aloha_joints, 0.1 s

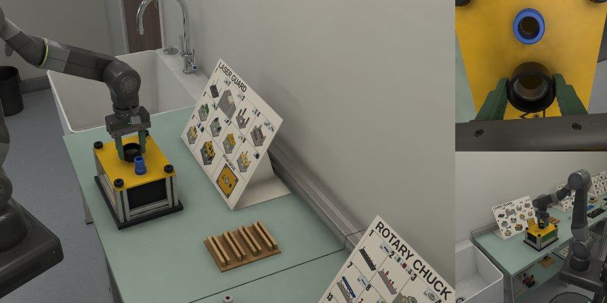R joints 12 19 100 0 61 94, 420 -144 1039, 0 0 -100, -96 28 0, 53. Torso joints 477. Base. Camera -313 -1235 1923, 59 58 -57, 69 -72 -1
[0.212, 0.327, 1.749, 0.001, 1.066, 1.642, 0.48, 0.477, 0.000, 0.000, 0.000]

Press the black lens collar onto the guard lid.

[0.211, 0.337, 1.756, 0.001, 1.050, 1.643, 0.39, 0.477, 0.000, 0.000, 0.000]
